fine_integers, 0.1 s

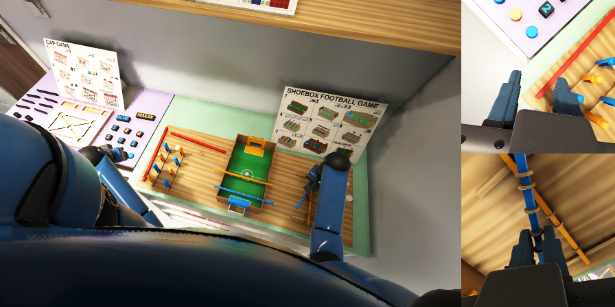R 464 -228 92, 0 -1 -100, -44 -90 1, 15. L 328 538 195, 40 30 -87, 60 -80 0, 40. Base. Camera 93 19 909, 46 13 -88, 28 -96 0
46354,-22771,9195,30527,-7144,11,1488,32809,53770,19548,-27397,-9120,-7353,4016,0,0,0

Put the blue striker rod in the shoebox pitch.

47451,-17066,11017,29547,-10717,-63,0,32812,53752,19556,-27403,-9117,-7357,4016,14,12,1
